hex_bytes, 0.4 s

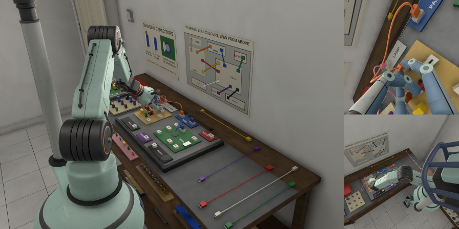R -116 685 1323, 57 75 35, -62 67 -42, 21, tips 0 28 102, 13 1 146, -14 3 147. Base. Camera 758, -4 49 87, 100 8 0

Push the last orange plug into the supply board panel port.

8078127EB7DC70F91DF58800800800800800800800800800800800800
